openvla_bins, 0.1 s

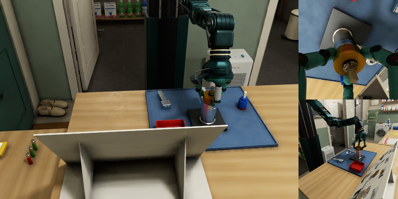R 211 -12 931, 0 68 73, -1 -73 68, 46, tips 0 -30 151, 27 16 152, -27 16 152. Base. Camera 1546, 0 -81 -58

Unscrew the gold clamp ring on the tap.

128 128 128 128 128 128 53 128 120 132 139 134 137 117 134 136 128 128 128
